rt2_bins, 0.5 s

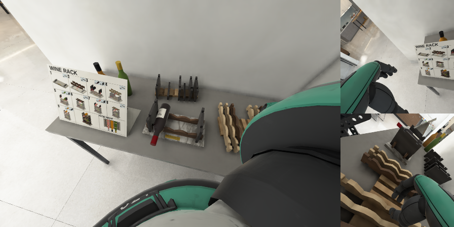R 177 -637 81, 2 5 -100, 52 85 6, 19, tips 15 30 124, 24 64 125, 6 63 125, -10 40 66, -22 39 60. L 484 355 517, 0 0 -100, -100 0 0, 96, tips 15 12 123, 21 -106 124, 4 -106 125, -13 -107 122, -28 -104 102. Base. Head -27 50. Camera 93 -35 603, 53 -29 -80, -45 -89 3

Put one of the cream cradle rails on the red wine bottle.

0 127 128 111 127 127 128 205 128 128 128 128 128 128 128 128 128 128 128 128 128 128 128 128 128 128 128 128 128 0 128 128 128 128 128 128 128 128 128 128 128 128 128 128 128 128 128 128 128 128
